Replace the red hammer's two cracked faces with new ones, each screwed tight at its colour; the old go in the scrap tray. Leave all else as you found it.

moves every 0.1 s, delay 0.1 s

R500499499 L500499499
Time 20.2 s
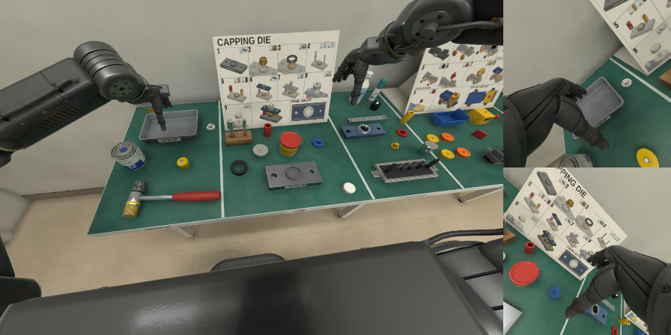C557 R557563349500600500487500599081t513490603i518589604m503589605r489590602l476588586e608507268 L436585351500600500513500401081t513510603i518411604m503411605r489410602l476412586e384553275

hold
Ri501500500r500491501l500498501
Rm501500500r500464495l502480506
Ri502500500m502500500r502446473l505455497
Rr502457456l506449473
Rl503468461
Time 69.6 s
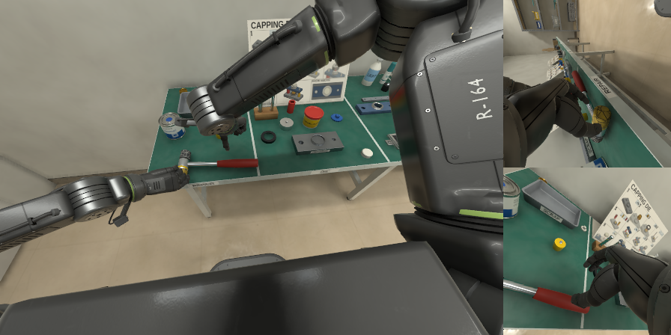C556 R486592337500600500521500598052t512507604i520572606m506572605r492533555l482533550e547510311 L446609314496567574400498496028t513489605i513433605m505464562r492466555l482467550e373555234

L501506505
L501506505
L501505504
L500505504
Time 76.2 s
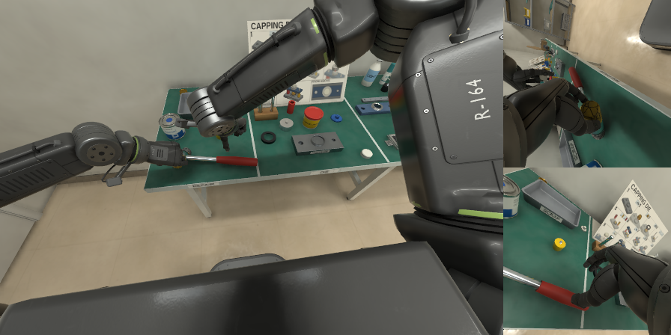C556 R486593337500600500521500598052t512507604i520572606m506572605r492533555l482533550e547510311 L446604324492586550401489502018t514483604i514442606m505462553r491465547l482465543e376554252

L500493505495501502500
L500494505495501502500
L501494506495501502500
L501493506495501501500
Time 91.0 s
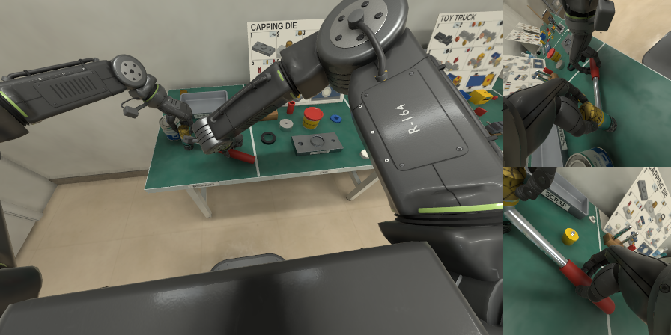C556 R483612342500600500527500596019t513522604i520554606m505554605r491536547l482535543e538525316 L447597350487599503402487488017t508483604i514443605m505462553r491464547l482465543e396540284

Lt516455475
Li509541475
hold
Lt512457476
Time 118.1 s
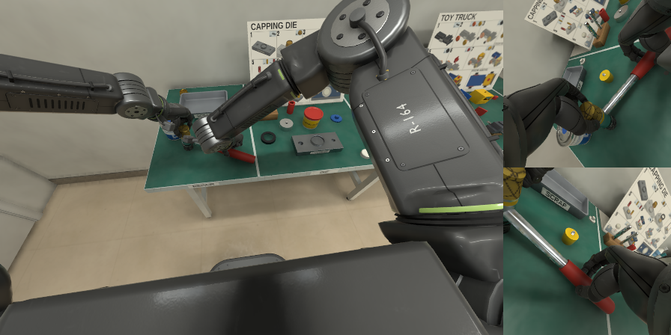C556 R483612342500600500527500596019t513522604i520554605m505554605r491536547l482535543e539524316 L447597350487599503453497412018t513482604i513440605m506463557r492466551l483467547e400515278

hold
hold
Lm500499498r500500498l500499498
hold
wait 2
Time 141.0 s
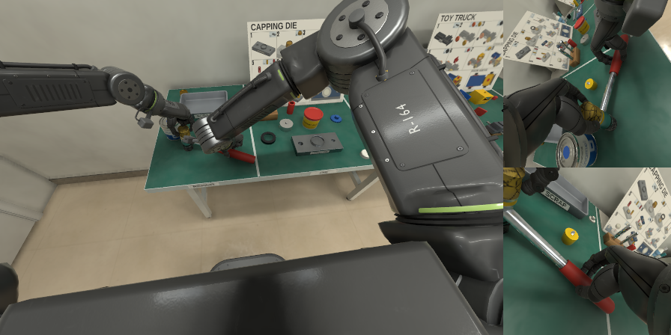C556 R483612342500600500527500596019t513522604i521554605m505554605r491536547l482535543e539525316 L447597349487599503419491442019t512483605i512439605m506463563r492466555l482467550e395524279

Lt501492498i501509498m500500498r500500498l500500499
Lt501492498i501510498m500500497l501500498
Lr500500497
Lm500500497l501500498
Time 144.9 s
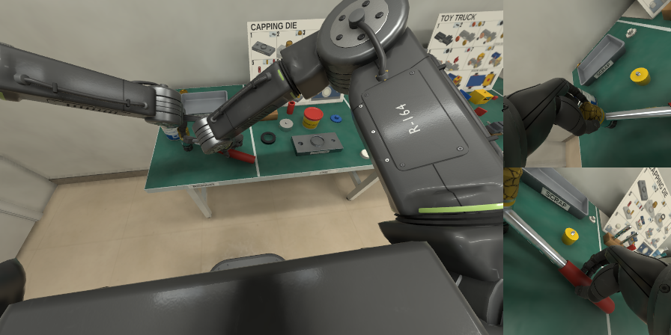C556 R483612342500600500527500596019t513521604i520553605m506553604r491536547l482535543e538524316 L447597350486599504525507403019t512482604i513439605m506462552r491465547l482465543e410513285

Le495507500
hold
L500497499e494507500
hold
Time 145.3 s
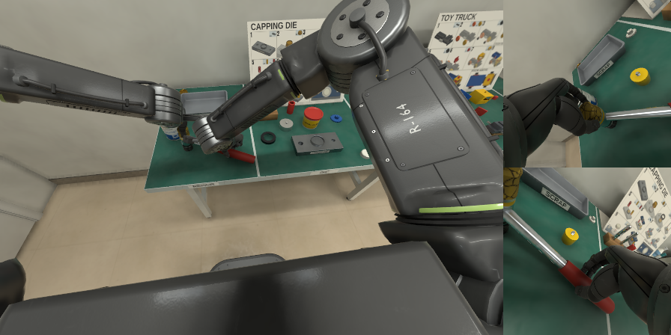C556 R483612342500600500527500596019t513521604i520553605m506553604r491536547l482535543e539524316 L447596350486599504525507403018t512482604i513439605m506462552r491465547l482465543e408514285

L501497499e494506500
L501500499e502499501
hold
hold
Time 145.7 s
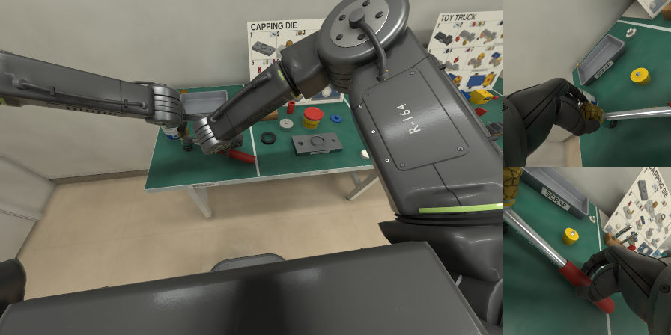C556 R483612342500600500527500596019t513521604i520553605m506553604r491536547l482535543e539524316 L447597350486599504525507403019t513482604i513439605m506462552r491465547l482465543e407516285

hold
hold
hold
hold
hold
hold
L500499499
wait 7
Lt500495499i500505499
Lt500499500i500501500
Lt500501500i500499500
Lt500502500i500498500
hold
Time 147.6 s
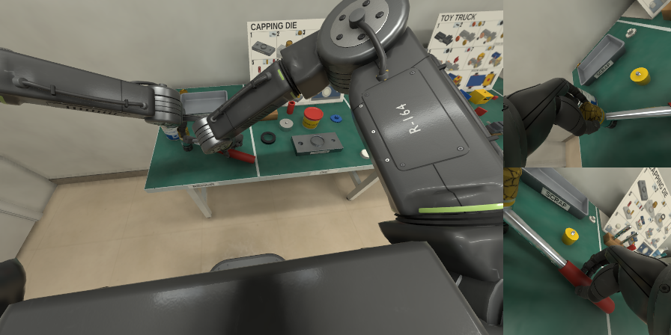C556 R483612342500600500527500596019t513521604i520553605m506553605r491536547l482535543e538524316 L447597350486599504525507403021t512483604i513438605m506462552r491465547l482465543e408515285

hold
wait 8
L501499500501500500500t500503500i500497500
L501499500502503501500
L501500500500514501500t500503500i500498500m500500501r500500501l500500501e484513494
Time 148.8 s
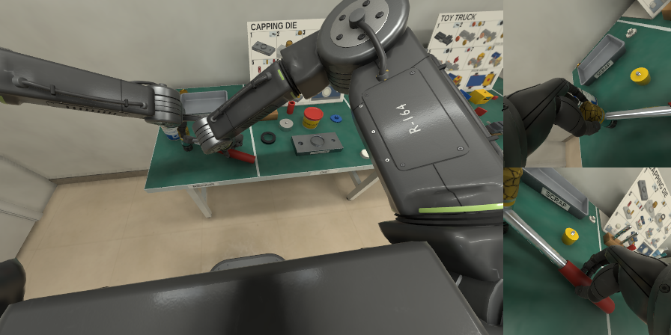C556 R483612342500600500527500596019t513521604i520553605m506553605r491536547l482535543e539524316 L447596350486599504525507403023t512485604i512436605m506462552r491465547l482465543e408515285

L501500499498527502500m500501504r500500503l500501503e468525487
L501500499494543502500m500502506r500501503e456537480
L499499499493554503500i500499500m500501506r500501505l501502504e456539476
L498499500492561503500m500500505l500500503e466532478
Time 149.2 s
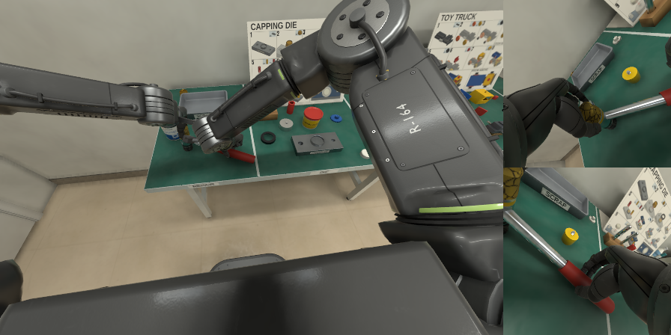C556 R483612342500600500527500596019t513521604i520553605m506553605r491536547l482535543e538524316 L448597350486599505502505400026t512487604i512434605m506463556r491465549l482466545e400520282

L498499500493563503500m500500504r500500503
L499498502493563502500r500500502l500500501e486525494
L501497502493563502500r500500502l501501502
L501497502492564501500r500500502
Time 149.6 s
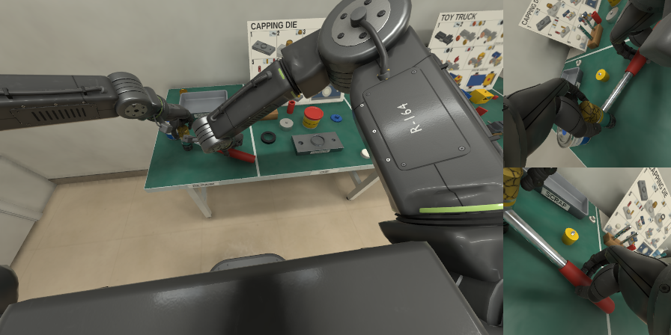C556 R483611342500600500527500596019t513521604i520553605m506553605r491536547l482535543e539524316 L447597349484599504440494420026t512487604i512433605m506464562r491466554l482466548e392528277

Rt504519495i498492498 L502498501491566501500l500500501
L503498500491562500500l500500501
L503498499493554500500e524515527
L503498499495538500500
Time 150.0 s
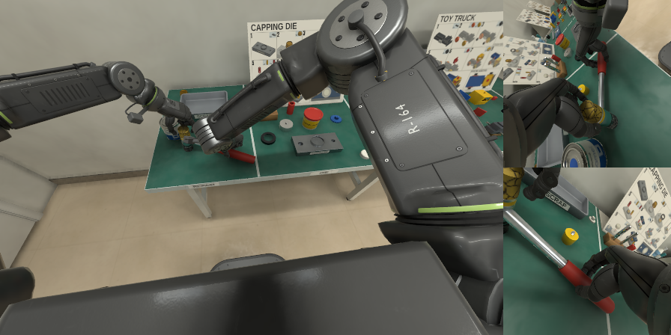C556 R483612342500600500527500596019t513522604i520554606m506554605r491536547l482535543e539525316 L447597350484599505404486477026t512487604i512433605m506464562r491466555l482467550e394538282

L502498499497522500500
hold
Lt500498500i500501500
Lt500495500i500505500
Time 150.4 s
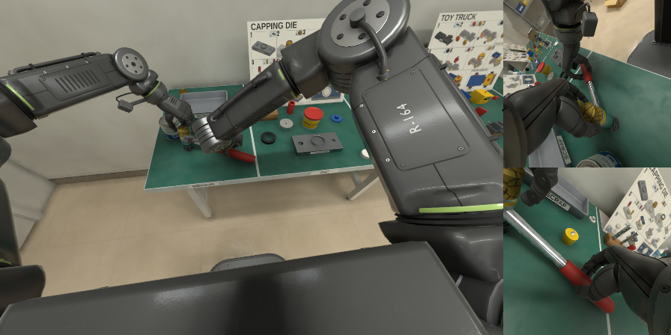C556 R483612342500600500526500596019t513522604i519554606m506554605r491536547l482535543e539524316 L447596349486599506402486510026t512487604i512433605m506464562r491466555l482467550e398540286

hold
Lt500496500i500505500
Lt500501500i500504500
Li500504500
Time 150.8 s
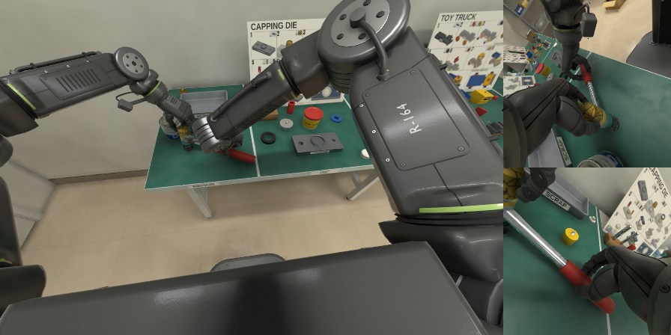C556 R483612342500600500526500596019t513522604i519554606m506554605r491536547l482535543e539524316 L447596349486599505402486511021t512484604i512438605m506464562r491466555l482467550e399540287

Li500502500
L501500500502492500500t501494499i501503499l500500499
L501500499503481499500t501491499i501506499m500500498r500500497l500500498
L500500499505468498500t501493499i501505499m500500497e484491483
L501500499506458498500l501500498
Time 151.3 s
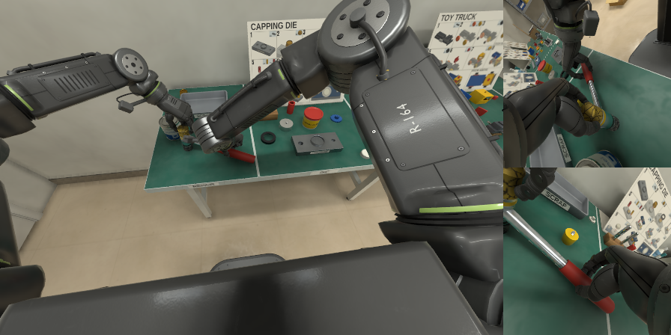C556 R483612342500600500526500596019t513522604i519554606m506554605r491536547l482535543e539524316 L447596349486599506401486504019t512484604i513440605m506464562r491466555l482467549e397539285

L501500499507452497500i500506499m500500497r500500498l501500498
L501499499508449496500t501493499i500507499m500500497r500500498
L501499499508448496500t502492499i501509498r500500498l500500498
L501500499508448496500t502491499i501511498m500500497r500500498l500500498e497480490
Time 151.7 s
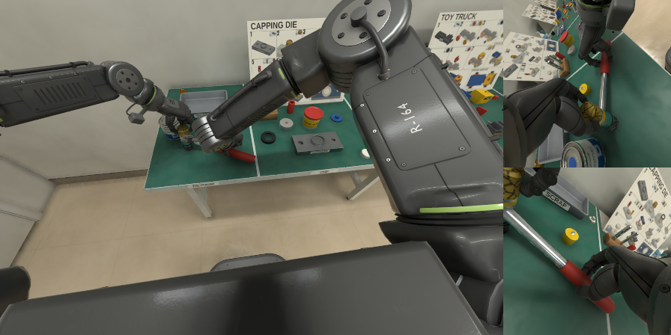C556 R483611342500600500526500596019t513522604i519554606m506554605r491536547l482535543e539524316 L447596350485599505411488456019t512483604i513440605m506464558r492466552l483467547e392534279

Rt503518494 L501500499508448496500t502490498i501512497r500500498
L501500500509448496500t502488498i501513497m500500498r500499498l500500498
L501499500509447496500m500499498r500499498l500499498
L501499500509447496500
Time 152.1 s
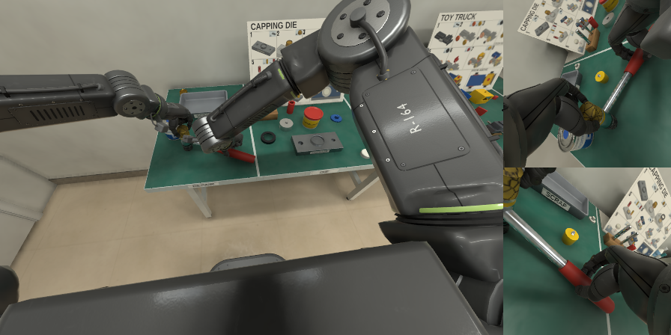C556 R483611342500600500526500596019t513522604i519554606m506554605r491536547l482535543e539524316 L447596350485599505448496415018t512482604i513440605m506464555r492466549l482467545e391528277

L501499501508451497500r500499498
L501499501507457498500
L501500500505470499500
L501500499503482499500
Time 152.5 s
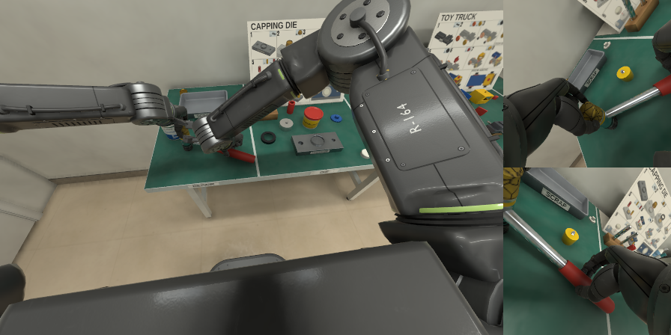C556 R483611342500600500526500596019t513522604i519553606m506554605r491536547l482535543e539524316 L447596350486599505499505400018t512482604i513440605m506463553r492465547l482466543e395529281

L501500499502492500500
Lt502490498i501511498r500499500l500499500
Lt502495499i501507499
Lt502496499i500505499
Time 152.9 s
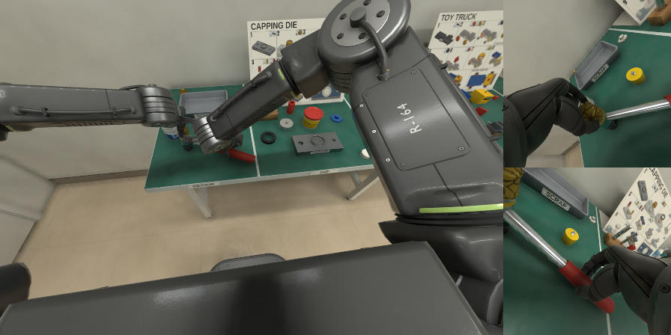C556 R483611342500600500526500596019t513522604i519554606m506554605r491536547l482535543e539524316 L447596350486599506514508401018t512482604i513440605m506463553r492464547l482466543e397530283

Lt502497499m500500501r500500501l500500501
Lt501498500i500502500
Lt500499500i501500500m500500499r500500499l500501500
Lt500501500i500499500m500500499r500500499l500500499
Lt500502500i500499500
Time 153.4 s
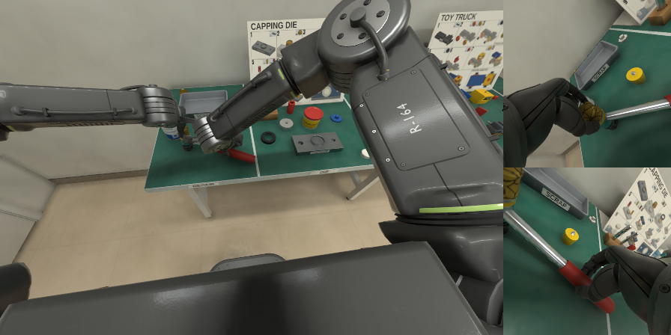C556 R483611342500600500526500596019t513522604i519554606m506554605r491536547l482535543e539524316 L447596350486599506514508401020t512483604i513439605m506463553r492464547l482466544e397530283

Lt500503500i500498500
Lt500504500i500496500
Li500496500
Rt502518494i500491497m499493497 Li500498500
Lm500501504r500502502l501502502
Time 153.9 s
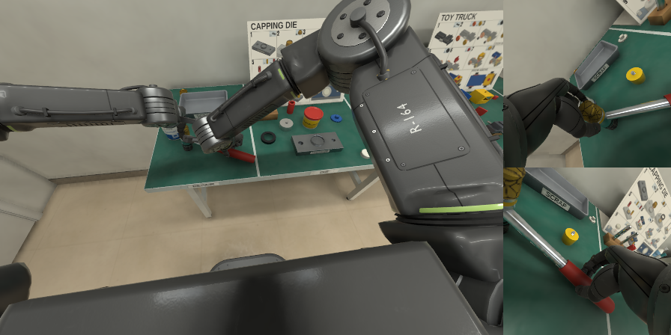C556 R483611342500600500526500596019t513522604i519554606m506554605r491536547l482535543e539524316 L447596350486599506514508401026t512487604i513435605m506463553r492464547l481465543e397530283

Lt501501500m500500505r500502505l501502505
L501499500499506500500m500500505r500501505l500500504
L501499500498514501500m499500505r500500503l500500502
L501499500496525502500m499500504r500500502l500500501
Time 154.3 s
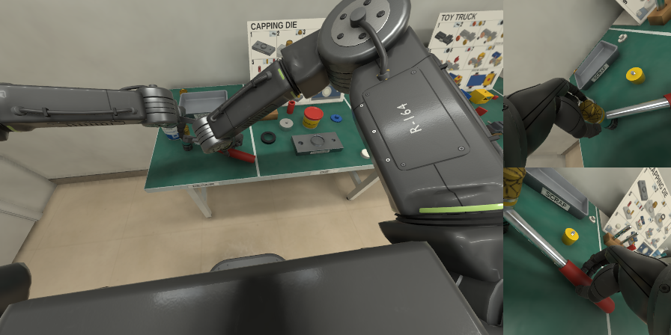C556 R483611342500600500527500596019t513522604i521554606m506554605r491536547l482535543e539524316 L447596350486599506513508401027t512488604i513434605m506463558r492466551l482467547e397530283

L500499499495535502500m500500503r500500502l500500501e487497485
L500500499493547503500m500500502l500500501
L500500499491557503500r500500502l500500503
L500499500491563503500
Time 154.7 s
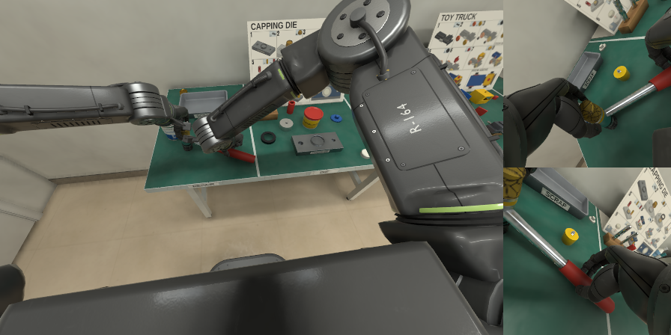C556 R483612342500600500527500596019t513522604i521554606m506554605r491536547l482535543e539524316 L447596350485599505480502402027t513488604i513434605m505463562r492466554l482467548e393529279

L501497501492565502500
L501496502492566501500
L502497502492568501500
L503498501491566501500
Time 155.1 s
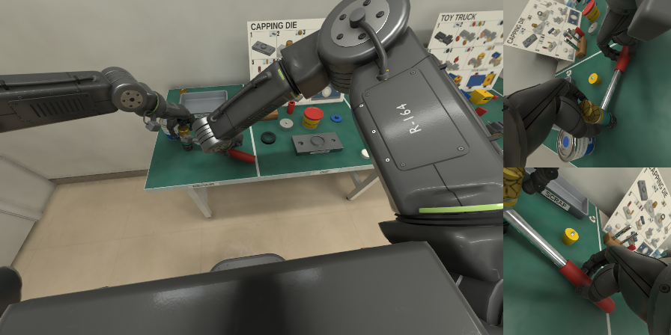C556 R483612342500600500527500596019t513522604i521554605m506554605r491536547l482535543e539524316 L447597349483599504423490437027t513488604i513434605m505463562r492466555l482467550e391532277

L504498500492561500500
L504498499494547500500
L503499498496529499500
L502499498498514500500
